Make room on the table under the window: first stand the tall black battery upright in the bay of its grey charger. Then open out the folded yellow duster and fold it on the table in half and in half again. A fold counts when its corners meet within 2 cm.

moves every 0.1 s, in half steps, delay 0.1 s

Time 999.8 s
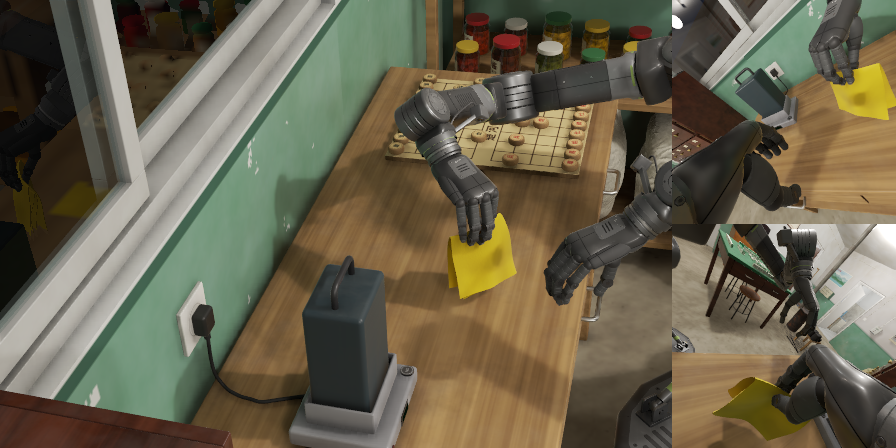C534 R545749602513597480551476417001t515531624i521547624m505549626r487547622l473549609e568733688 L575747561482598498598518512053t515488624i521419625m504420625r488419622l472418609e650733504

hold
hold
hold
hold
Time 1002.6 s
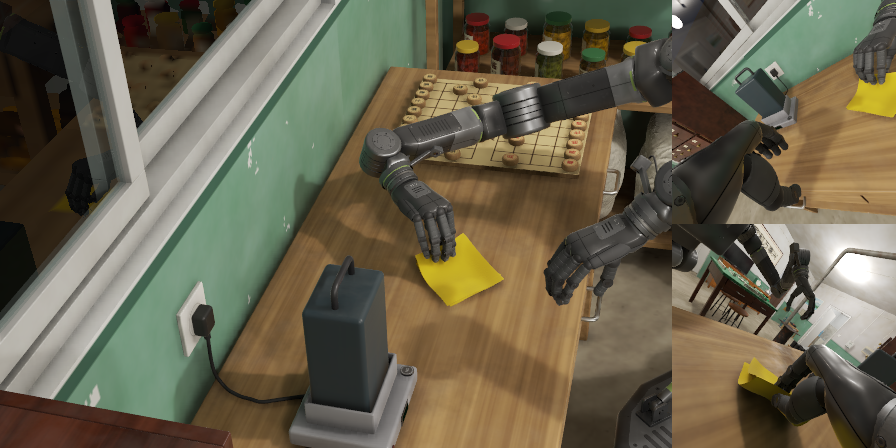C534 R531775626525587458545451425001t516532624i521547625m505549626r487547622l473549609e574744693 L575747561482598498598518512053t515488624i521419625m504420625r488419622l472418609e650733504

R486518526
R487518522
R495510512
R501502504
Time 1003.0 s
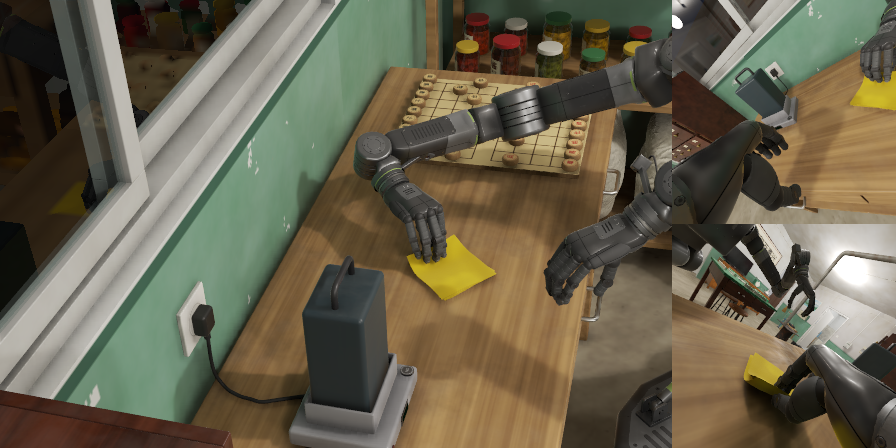C534 R528778631526586456545449426001t516532624i521547625m505549626r487548622l473549609e573744692 L575747561482598498598518512053t515488624i521419625m504420625r488419622l472418609e650733504

Rr502494497
hold
hold
hold
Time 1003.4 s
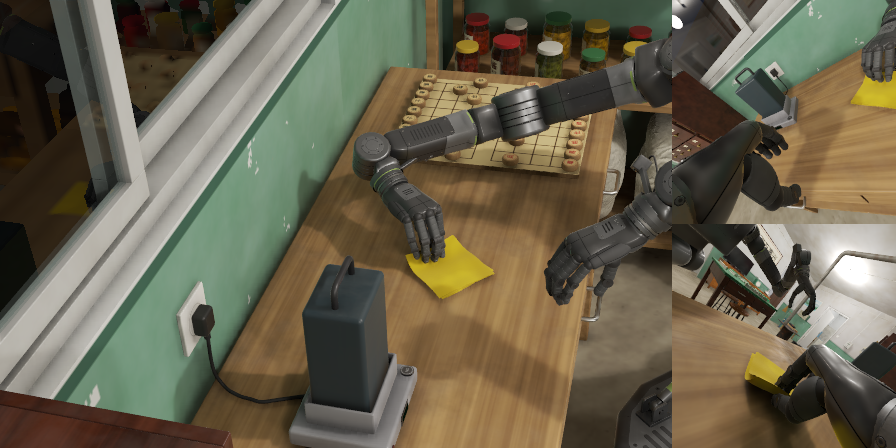C534 R528779631526586457545450426001t516532624i521547625m505549626r488547621l473549609e573744691 L575747561482598498598518512053t515488624i521419625m504420625r488419622l472418609e650733504

Rt503534485i497484492m500491495r500500499l499503501
R502496499t501513496i500508502m499510500r499512501l496517503
Rt499486501i501529502m499525501r499529502l498530502
R501494502t499476501i500532501m500535501r499532501l500529500
R501492504t499470501i498526499m500525499r501522499l503522497
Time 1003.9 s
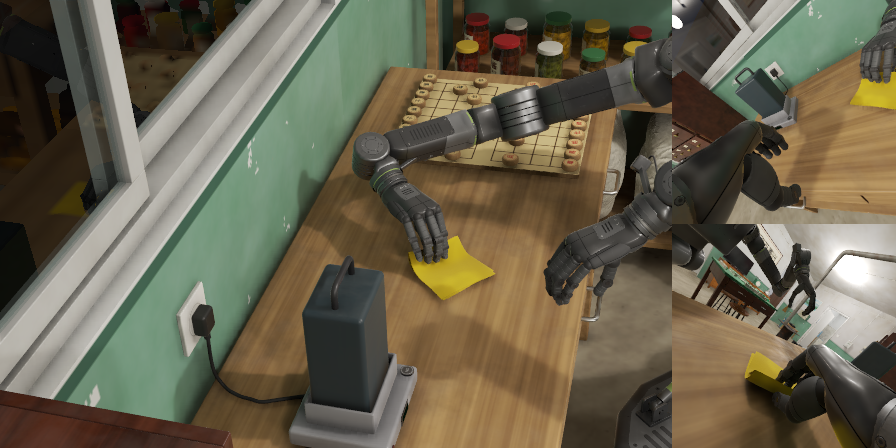C534 R527778631526586457545450426029t516527624i522570627m504571627r487572623l470576612e573743691 L575747561482598498598518512053t515488624i521419625m504420625r488419622l472418609e650733504

R498494507t499477500i499516498m500515498r501511499l503512497
R495496512t499480499i499507499m500505498r501507499
R493496517t499481498
R490492519t499482499
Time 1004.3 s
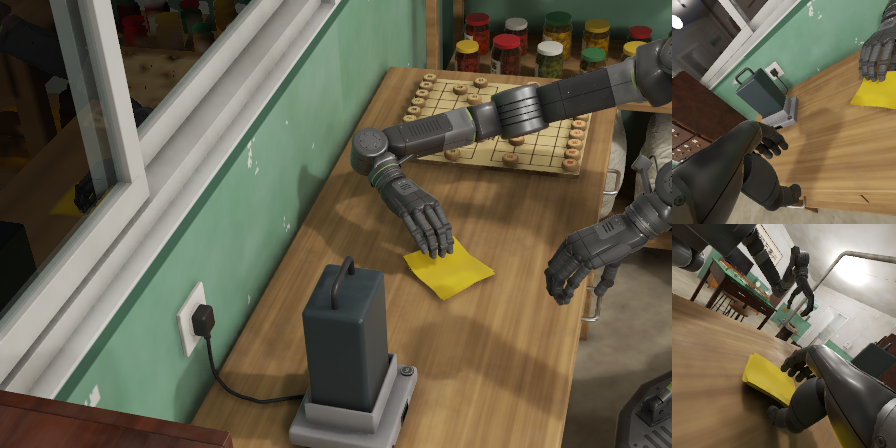C534 R527777633526587457545450426057t515513624i521585626m504586625r488584622l473588609e573742691 L575747560482598498598518512053t515488624i521419625m504420625r488419622l472418609e650733504

R490486522t499485499
R490474522
R492460518
R495450510504502502500t501505501
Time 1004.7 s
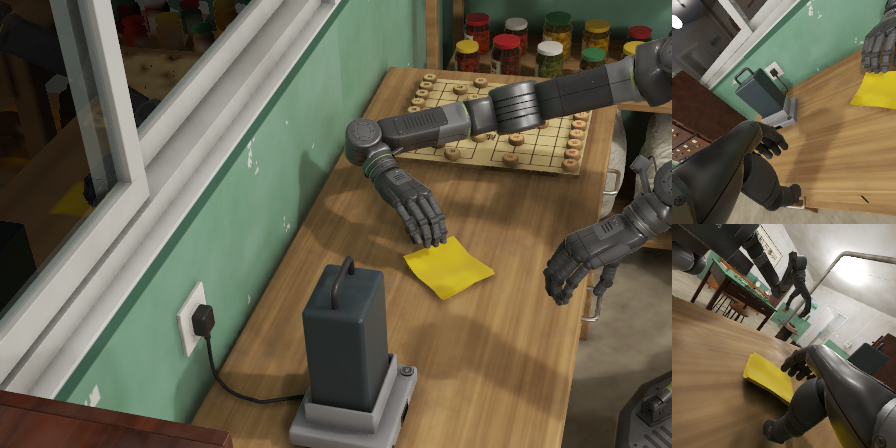C534 R524772638526587457545450426074t514497623i521586626m504586625r488586622l473588609e571739691 L575747561482598498598518512053t515488624i521419625m504420625r488419622l472418609e650733504

R501446504505504503500t501510502e500478524
R505438509510510505500
R512434516510514505500t500506500
R519434528512520505500t500503500
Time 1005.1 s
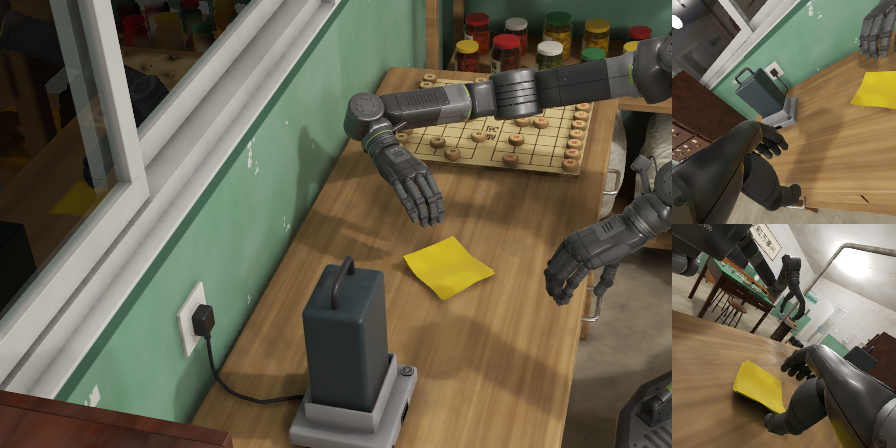C534 R524760640520590461541456420064t515507625i521586626m504586625r488586622l473588609e573735700 L575747561482598498598518512053t515488624i521419625m504420625r488419622l472418609e650733504

R527440540512526505500
R532440546511528504500
R534444548511528504500
R534444548513528502500
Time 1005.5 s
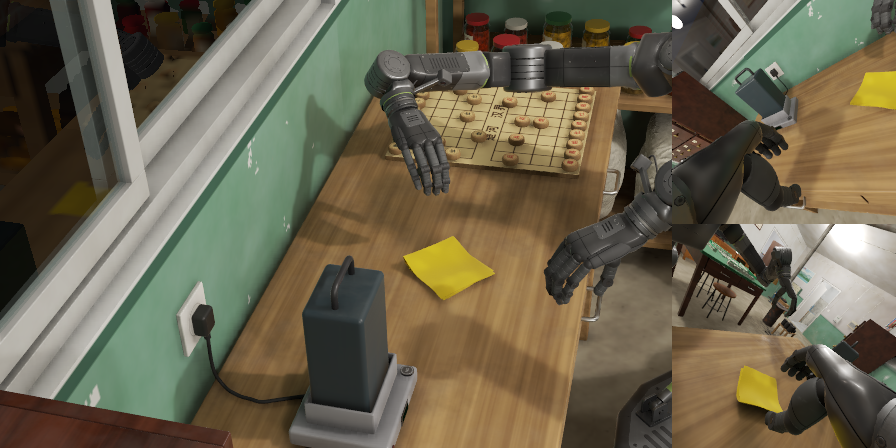C534 R528750648512593466528464411063t515508624i521586626m504586625r488586622l473588609e579731713 L575747561482598498598518512053t515488624i521419625m504420625r488419622l472418609e650733504

R534446548513528502500
R534448545510528502500
R530454540510524502500
R523464533507518502500
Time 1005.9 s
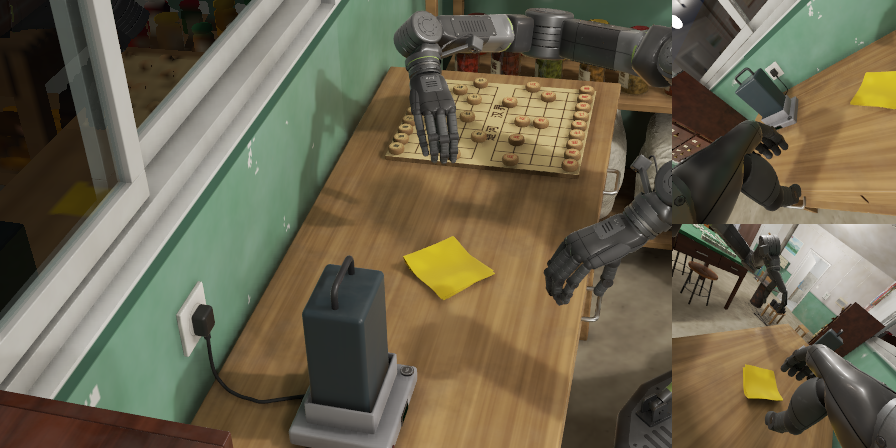C534 R535739659503596473508473404063t515508624i521586626m504586625r488586622l473588609e593717731 L575747561482598498598518512053t515488624i521419625m504420625r488419622l472418609e650733503

R516474521506514500500
R509486511
R505492503501502502500
R503496500
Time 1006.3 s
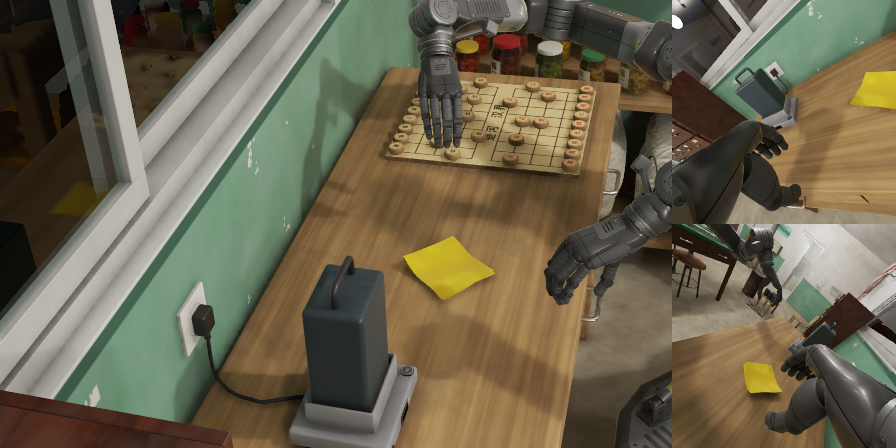C534 R537735662501597476502476403063t515508624i521586626m504586625r488586622l473588609e598713734 L575747561482598498598518512053t515488624i521419625m504420625r488419622l472418609e650733504

hold
hold
R495510488503494500500
R489526478506486500500
R480544465510480502500e450546456
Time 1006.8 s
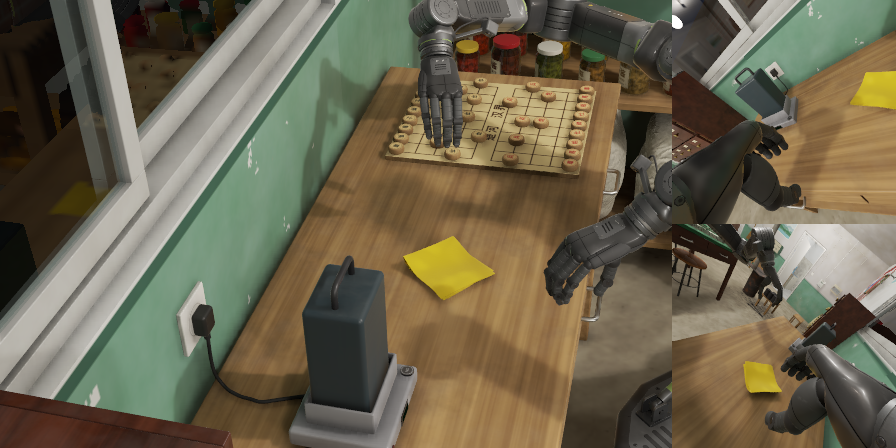C534 R536737661501597477505477403063t515508624i521586626m504586625r488586622l473588609e594717731 L575746561482598498598518512053t515488624i521419625m504420625r488419622l472418609e650733504

R473552457511474504500
R469558453512470505500
R471564451514468504500
R469566450515468505500
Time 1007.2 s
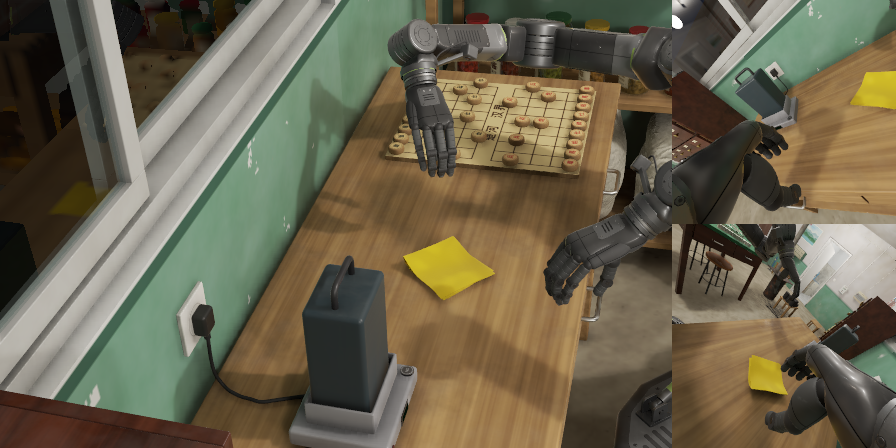C534 R530749653503599485524485404063t515508624i521586626m504586625r488586622l473588609e581727717 L575747561482598498598518512053t515488624i521419625m504420625r488419622l472418609e650733504

R469564450515470505500
R475558456512472505500
R481552466511478504500
R489550481508484503500
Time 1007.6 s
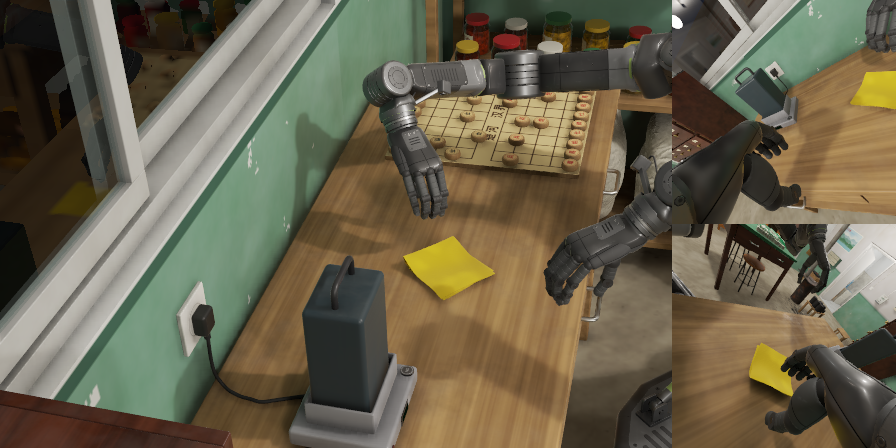C534 R524763643502600495544495411063t515508624i521586626m504586625r488586622l473588609e573732701 L575747560482598498598518512053t515488624i521419625m504420625r488419622l472418609e650733504

R494548490505488503500
R497544497503490503500
R499538498503494503500
R498530501501496502500
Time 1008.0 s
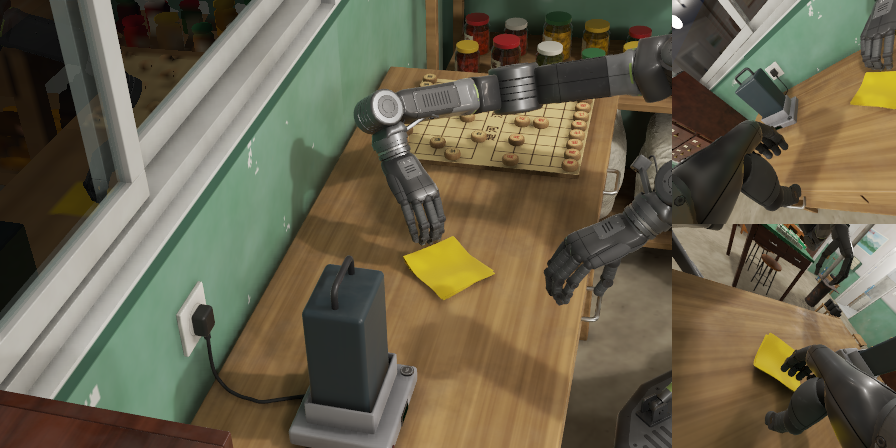C534 R522773642501600499552498415063t515508624i521586626m504586625r488586622l473588609e572734697 L575747561482598498598518512053t515488624i521419625m504420625r488419622l472418609e650733504

R497522503501498502500
R497514505
R498512507
R497512508
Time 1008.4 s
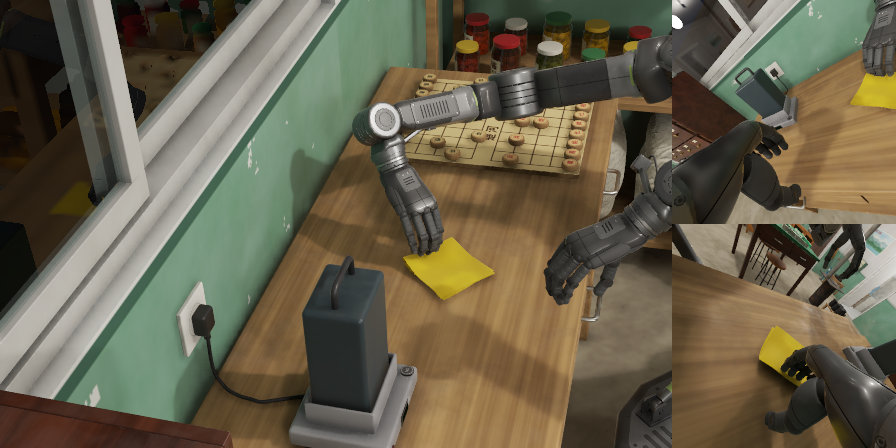C534 R521778643501600500553500415063t515508624i521586626m504586625r488586622l473588609e572736696 L575747561482598498598518512053t515488624i521419625m504420625r488419622l472418609e650733504

R497510508
R500504506
hold
hold
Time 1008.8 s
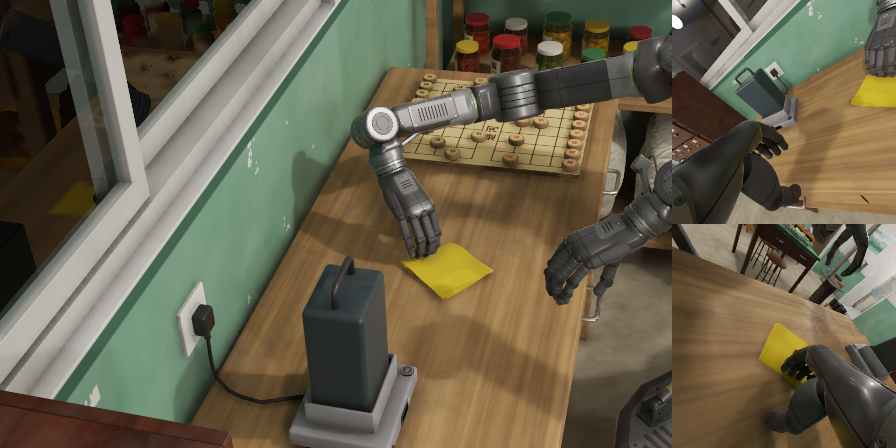C534 R520780644501600500553499415063t515508624i521586626m504586625r488586622l473588609e572736696 L575747561482598498598518512053t515488624i521419625m504420625r488419622l472418609e650733504

hold
R503482500
R503464500i500499500e495482504
R504452502498502501500
R508448506497506500500
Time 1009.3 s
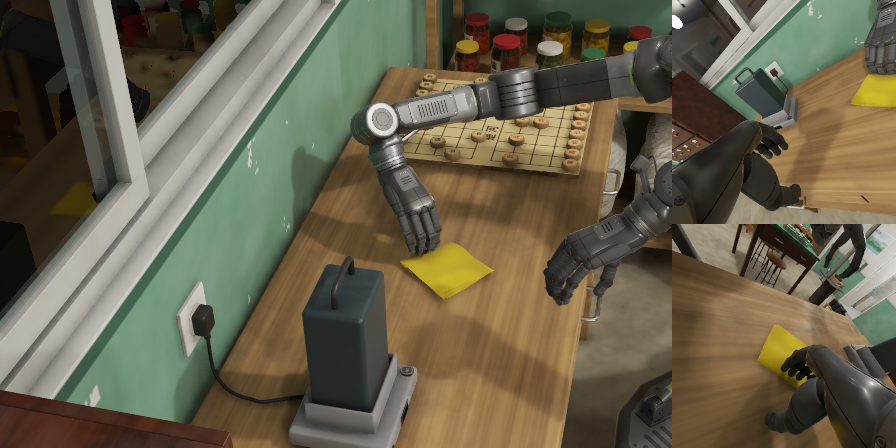C534 R520776644500600500553499415063t515508625i521586626m504586625r488586622l473588609e571733697 L575747561482598498598518512053t515488624i521419625m504420625r488419622l472418609e650733504

R516442518496512498500
R524434527493518498500
R530430535492524497500
R533426538490526495500
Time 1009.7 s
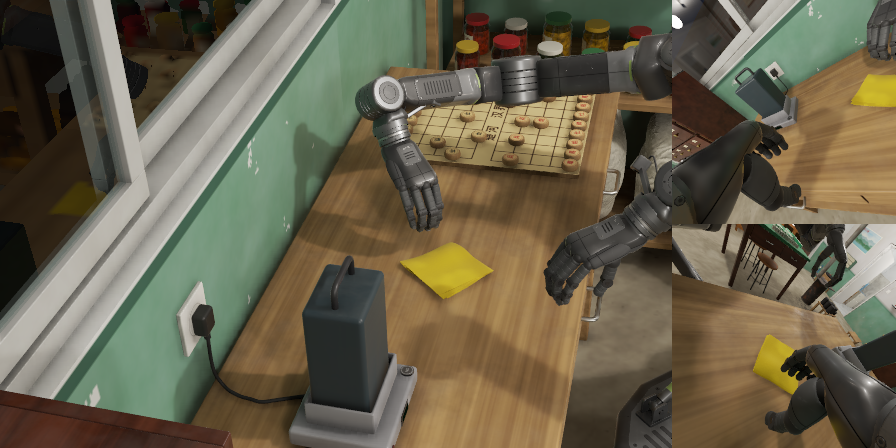C534 R522765647501600497546497411062t515508625i521585626m504586625r488586622l473588609e574731704 L575747561482598498598518512053t515488624i521419625m504420625r488419622l472418609e650733504

R531426539490526495500
R531426539489526496500
R533426538489526496500
R532430536490526495500e546460558
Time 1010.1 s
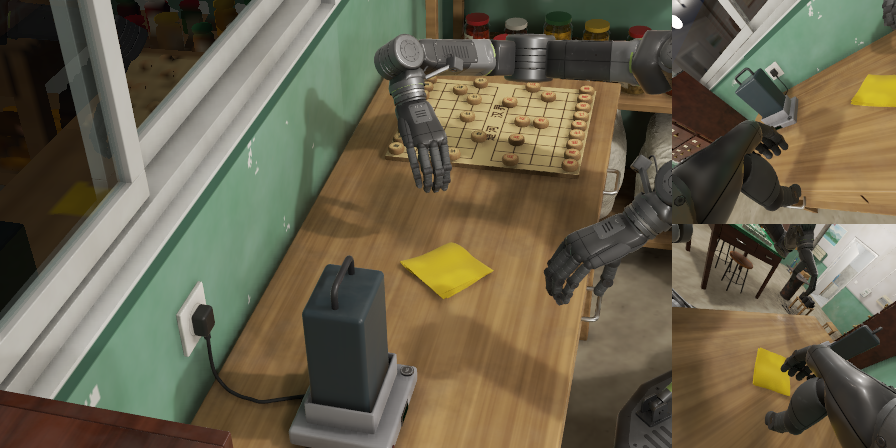C534 R530748656502599488526488404062t515508625i521585626m504586625r488586622l473588609e584724721 L575747561482598498598518512053t515488624i521419625m504420625r488419622l472418609e650733504

R525444529493520495500e535462543
R518458521495514497500e525472529
R511478509497508500500e517488517
R505490503
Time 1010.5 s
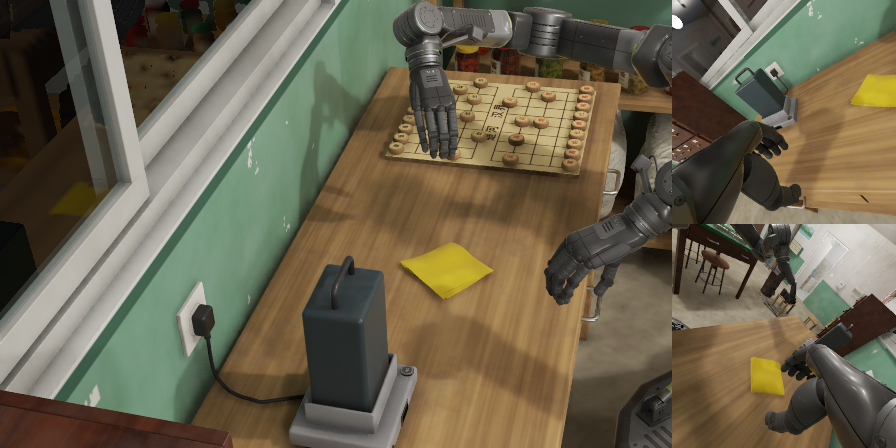C534 R534738662502599483513483402062t515508625i521585626m504586625r488586622l473588609e590718728 L575747561482598498598518512053t515488624i521419625m504420625r488419622l472418609e650733503

R503498500500500500500
hold
hold
hold
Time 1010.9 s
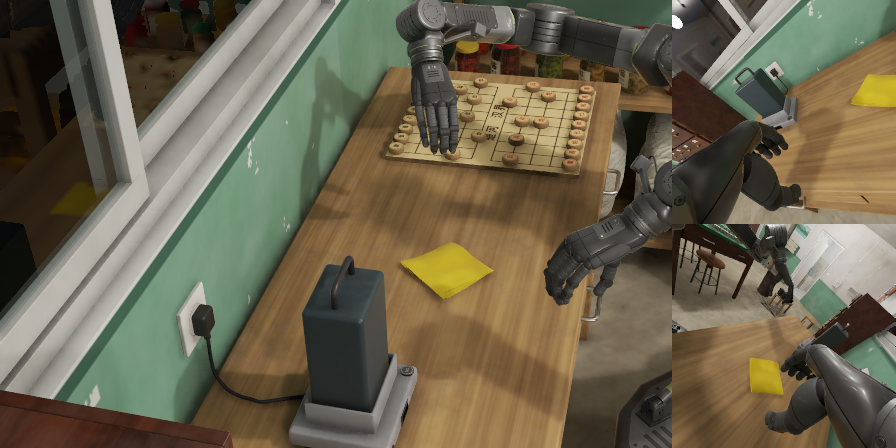C534 R534738662502598483512483402062t515508625i521585626m504586625r488586622l473588609e591718728 L575747561482598498598518512053t515488624i521419625m504420625r488419622l472418609e650733504

hold
hold
hold
hold
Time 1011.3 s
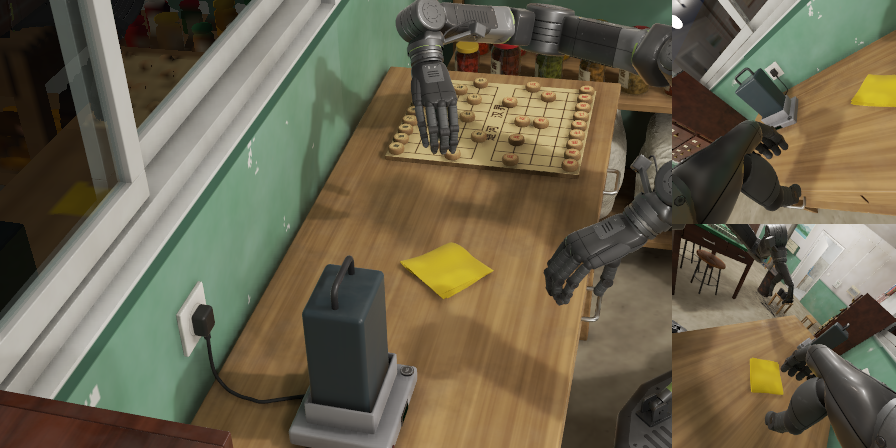C534 R534738662502598483512483402062t515508625i521585626m504586625r488586622l473588609e591718728 L575747561482598498598518512053t515488624i521419625m504420625r488419622l472418609e650733504

hold
hold
hold
hold
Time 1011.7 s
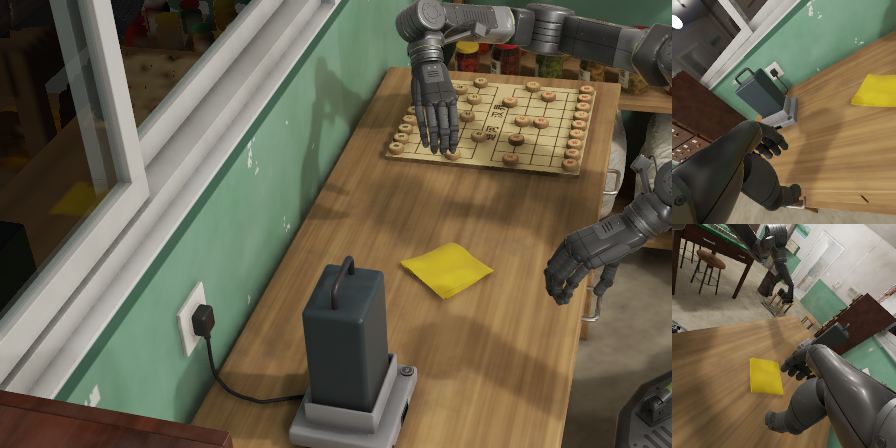C534 R534738662502598483512483402062t515508625i521585626m504586625r488586622l473588609e591718728 L575747561482598498598518512053t515488624i521419625m504420625r488419622l472418609e650733504

done
